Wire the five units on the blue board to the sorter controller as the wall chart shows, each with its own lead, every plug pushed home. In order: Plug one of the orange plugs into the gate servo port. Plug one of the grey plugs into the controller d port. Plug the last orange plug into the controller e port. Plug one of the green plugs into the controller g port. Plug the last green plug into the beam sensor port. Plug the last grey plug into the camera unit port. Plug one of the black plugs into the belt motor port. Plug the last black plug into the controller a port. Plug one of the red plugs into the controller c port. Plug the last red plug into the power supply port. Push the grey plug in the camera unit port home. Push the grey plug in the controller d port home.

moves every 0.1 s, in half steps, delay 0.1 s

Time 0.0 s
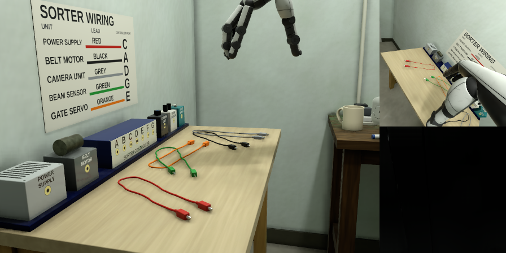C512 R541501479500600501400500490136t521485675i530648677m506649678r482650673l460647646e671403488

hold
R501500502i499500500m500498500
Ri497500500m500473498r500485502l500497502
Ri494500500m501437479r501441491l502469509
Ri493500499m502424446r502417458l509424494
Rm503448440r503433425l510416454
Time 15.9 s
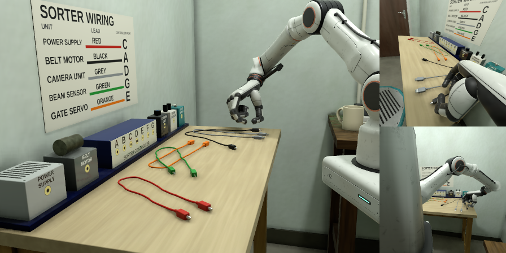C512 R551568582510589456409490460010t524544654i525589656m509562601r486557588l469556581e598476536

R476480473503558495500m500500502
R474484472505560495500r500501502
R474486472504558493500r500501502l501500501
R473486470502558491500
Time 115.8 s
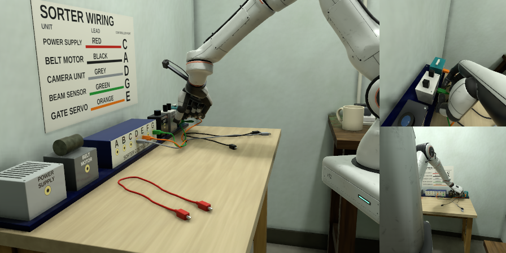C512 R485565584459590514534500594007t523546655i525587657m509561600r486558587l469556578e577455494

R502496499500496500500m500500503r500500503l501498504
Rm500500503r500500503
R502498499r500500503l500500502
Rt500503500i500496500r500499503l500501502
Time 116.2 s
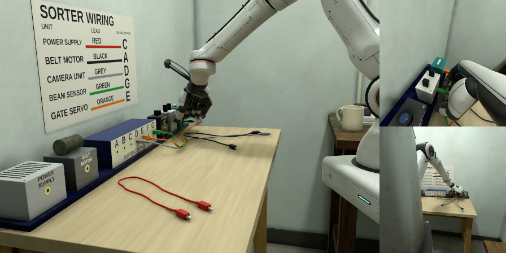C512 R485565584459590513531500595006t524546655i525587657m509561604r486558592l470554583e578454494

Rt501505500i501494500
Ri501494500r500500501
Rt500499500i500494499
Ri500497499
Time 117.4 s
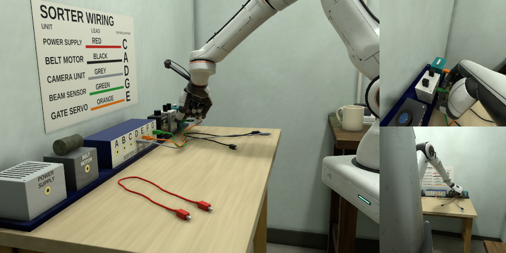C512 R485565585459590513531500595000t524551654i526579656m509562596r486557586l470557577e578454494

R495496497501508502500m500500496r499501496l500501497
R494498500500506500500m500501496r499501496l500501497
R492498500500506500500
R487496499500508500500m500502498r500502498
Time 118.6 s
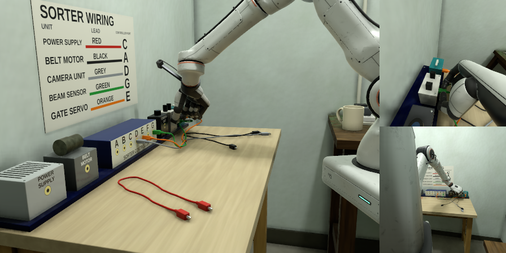C512 R483565585461590520546500589000t521552653i526580657m509564589r485561579l469560572e573458495

R496498501500486500500
R501498502500480500500t508519491
R500498500500486500500
hold
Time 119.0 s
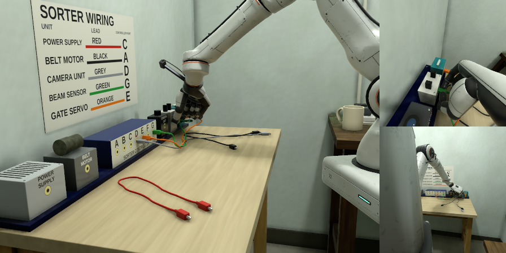C512 R483565585459590516538501593000t522551654i526580657m509564589r485561579l469560572e575456495

hold
R500498500t505515493i503485492
R502498499t502505498i501495498
Rt499500500i499500500
Rt499499500i499502500
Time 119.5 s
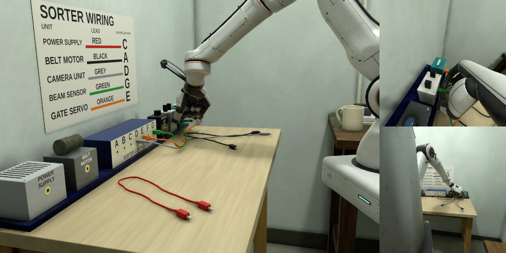C512 R484565585459590516537501593000t523551654i527580657m509564589r485561579l469560572e576456495

Rt500498500
R501496498t501498500i500502500
R505482497t501494501i499507500m500499502r500499502l500499502
R513464494t501491500i498510499m500499508l501496504
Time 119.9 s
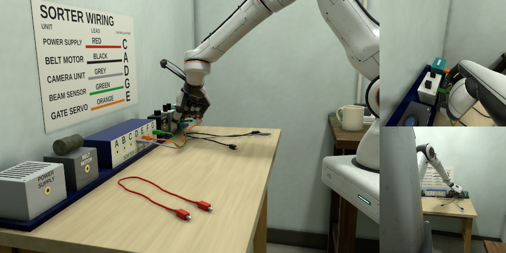C512 R484565585459590516537501593004t522548654i526583657m509564589r485561579l469560572e576456495

R536452488t502495500i499507499m500497510r500497508l502495506
R557448483m500499510r500498505l501499505
R570448477500498500500m500500507r501496506l501500504
R574454476m500501505r500498505l501500502
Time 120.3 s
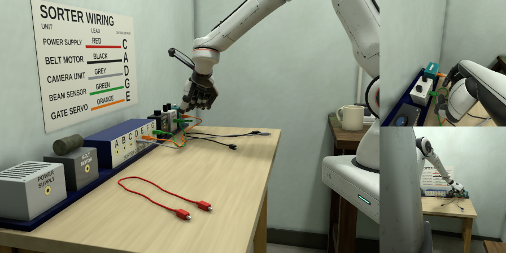C512 R492554582459590516537500593013t524542654i525591656m509561601r486558586l469556578e584450490

R580460475l500500502
R578468475r500500503l500500502
R569478478m500500501r500501502l500500502
R556488483r500501502l501500502
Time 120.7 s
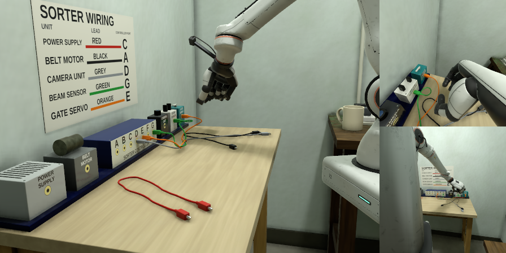C512 R509547577459590516536500593013t524542654i525591656m509562605r486556591l469556581e600443481

R538494488r500501502l501500502
R521498492l501500502
R510500497
hold
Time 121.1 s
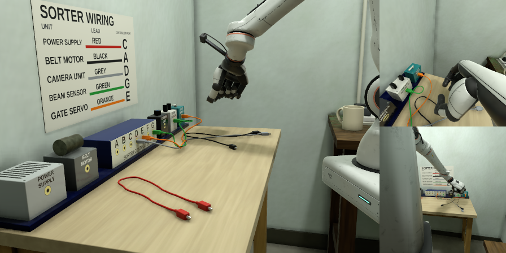C512 R516546574459590515536500593013t524542654i525591656m509562605r486557594l470556584e607441477

hold
hold
R510490497500498500500
R518480497500492500500
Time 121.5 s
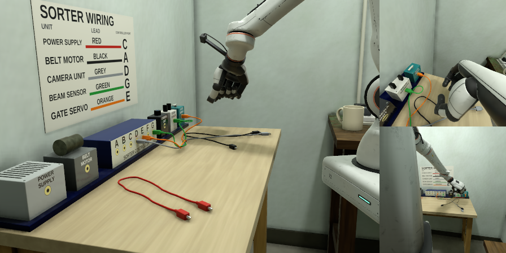C512 R517546574459590515536501593013t524542654i525591656m509562605r486557594l470556584e607441477

R522480498499478498500
R521486501499464496500
R519490501499464498500
R519492501501466498500
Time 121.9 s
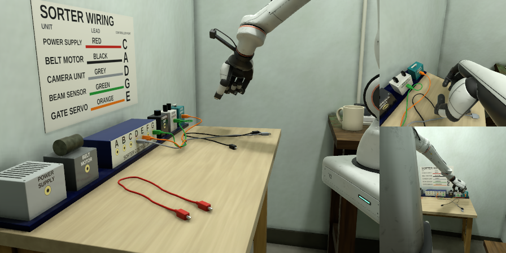C512 R521542574459591507517501599013t524542654i525591656m509562605r486557594l470556584e613440473

R517492502501470498500
R515494502501474498500
R513496501499478498500
R513498501499478498500
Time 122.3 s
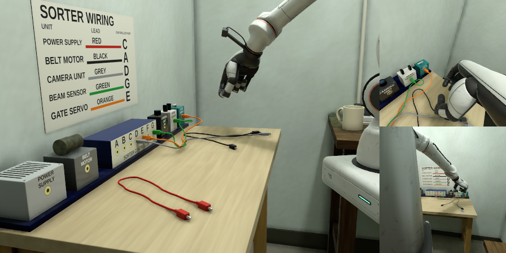C512 R524542573461592498495500600013t524542654i525591656m509562605r486557594l470556584e616440471

R511498503501478498500
R513498503501478498500
R513498501501478498500
R510498499502476499500
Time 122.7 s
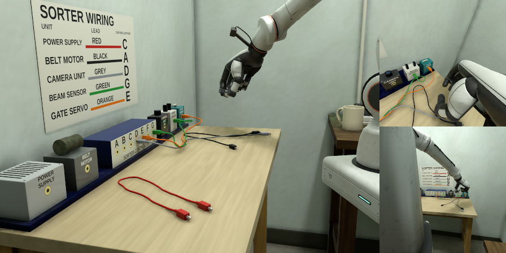C512 R527541574463593492479500598013t524542654i525591656m509562605r486557594l470556584e616440471

R511500501500476500500
R513500501499472498500
R515500500501468498500
R516502500503466497500
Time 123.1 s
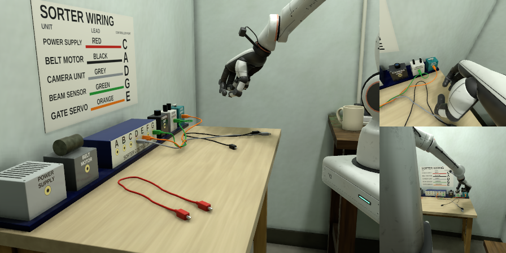C512 R530542573467593485459500591013t524542654i525591656m509562605r486557594l470556584e616440473

R519504501503458497500
R519504503503452497500
R521506503503446497500
R525508500503442495500
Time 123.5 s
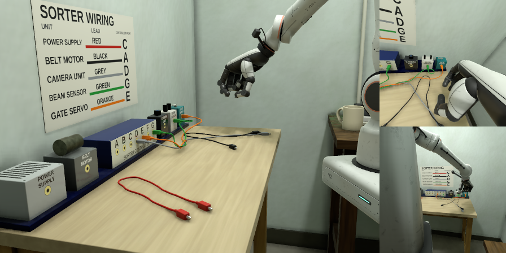C512 R534543573476595478431499573013t524542654i525591656m509562605r486557594l470556584e614441479

R525510500503442495500
R524512498503442497500
R524514498503442497500
R522516498503442497500
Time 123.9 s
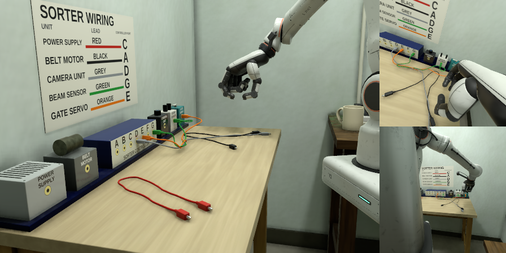C512 R540545573489596474407499536013t524542654i525591656m509562605r486557594l470556584e611444491

R522516498504442499500
R524518496504442499500
R523520494504442499500
R521524494504442499500
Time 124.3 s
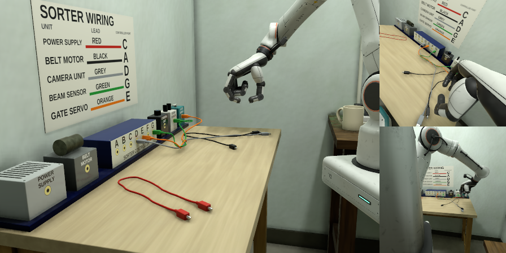C512 R546548573500597477400499493013t524542654i525591656m509562605r486557594l470556584e607448503

R521526494504442499500
R521528494504442499500
R521530494504442499500
R521534492504442499500
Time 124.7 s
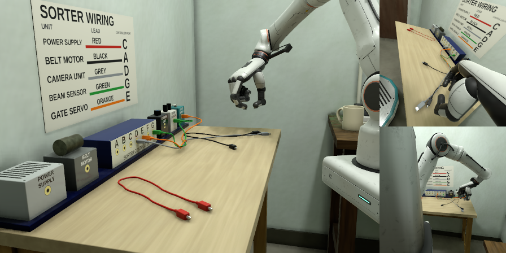C512 R551554573508598483413498450013t524542654i525591656m509562605r486557594l470556584e603454513

R517538493504446499500
R513540494504450499500
R509538495502458499500
R507534494502470499500
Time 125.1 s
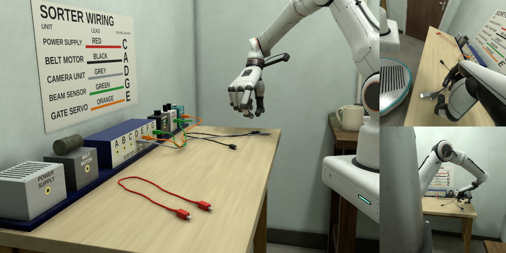C512 R554562572511599491439499421013t524542654i525591656m509562605r486557594l470556584e598459519

R505526495501484498500
R503518497499494498500
R502508499
hold
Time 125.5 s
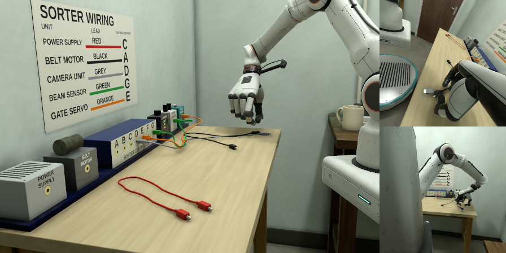C512 R555567572512599492448500415013t524542654i525591656m509562605r486557594l470556584e596462521

hold
hold
R499498498
hold
R499498496
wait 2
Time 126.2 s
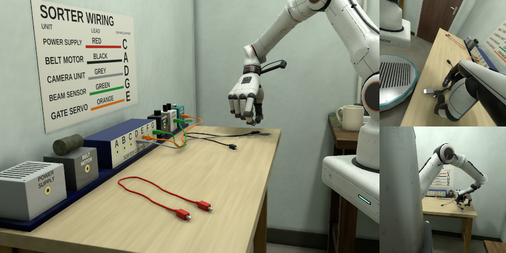C512 R555567572512599492448500415013t524542654i525591656m509562605r486557594l470556584e596462521

hold
R509500494500496500500
R517504487500492500500
R522510482500488500500
R524518481500486500500
